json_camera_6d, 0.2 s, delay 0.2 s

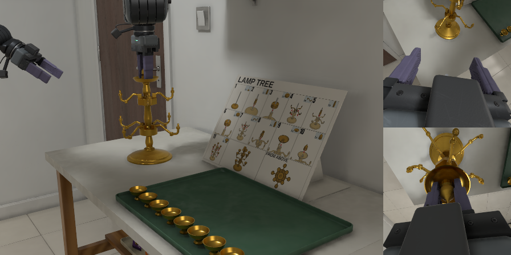R -145 -167 1375, 2 97 25, 53 20 -83, 27. L -450 -168 1406, 82 57 8, -7 25 -97, 94. Base. Camera 450, -2 -97 -25
{"right": {"position": [-0.145, -0.167, 1.375], "rotation": [0.849, -0.146, 0.507, 0.528, 0.199, -0.826], "gripper": 0.027}, "left": {"position": [-0.450, -0.168, 1.406], "rotation": [0.568, -0.785, -0.248, -0.075, 0.251, -0.965], "gripper": 0.094}, "base": [0.000, 0.000, 0.000]}

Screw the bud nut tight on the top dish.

{"right": {"position": [-0.145, -0.167, 1.375], "rotation": [0.882, -0.132, 0.452, 0.471, 0.208, -0.857], "gripper": 0.000}, "left": {"position": [-0.450, -0.168, 1.406], "rotation": [0.568, -0.785, -0.248, -0.075, 0.251, -0.965], "gripper": 0.094}, "base": [0.000, 0.000, 0.000]}
